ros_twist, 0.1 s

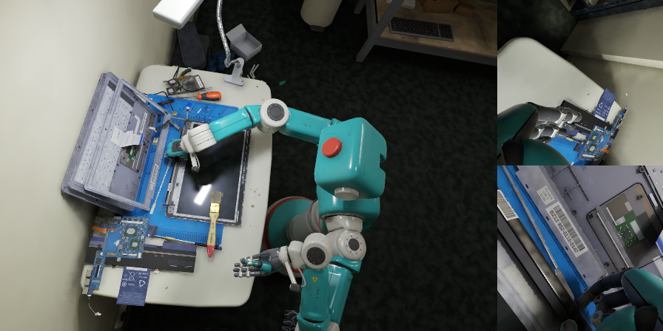R 554 -66 18, -2 -3 -100, 100 5 -3, 5, tips 11 21 72, 11 42 72, 4 29 44, -6 27 39, -14 27 35. L 348 235 203, 99 10 10, -7 -27 96, 63, tips 10 8 81, 14 -69 82, 3 -70 83, -8 -70 80, -19 -69 68. Camera 409 274 862, -8 -38 -92, -99 -10 12

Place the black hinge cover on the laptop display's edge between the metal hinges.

right_twist: {linear: {x: 0.003, y: -0.001, z: -0.016}, angular: {x: 0.00, y: 0.00, z: 0.03}}
right_gripper: {position: 0.000}
right_thumb: {thumb_x: 0.000, thumb_y: 0.000, thumb_z: 0.000}
right_index: {index_x: 0.000, index_y: 0.000, index_z: 0.000}
right_middle: {middle_x: 0.000, middle_y: 0.000, middle_z: 0.000}
right_ring: {ring_x: 0.000, ring_y: 0.000, ring_z: 0.000}
right_little: {little_x: 0.000, little_y: 0.000, little_z: 0.000}
left_twist: {linear: {x: 0.000, y: 0.000, z: 0.000}, angular: {x: 0.00, y: 0.00, z: 0.00}}
left_gripper: {position: 0.063}
left_thumb: {thumb_x: 0.000, thumb_y: 0.000, thumb_z: 0.000}
left_index: {index_x: 0.000, index_y: 0.000, index_z: 0.000}
left_middle: {middle_x: 0.000, middle_y: 0.000, middle_z: 0.000}
left_ring: {ring_x: 0.000, ring_y: 0.000, ring_z: 0.000}
left_little: {little_x: 0.000, little_y: 0.000, little_z: 0.000}
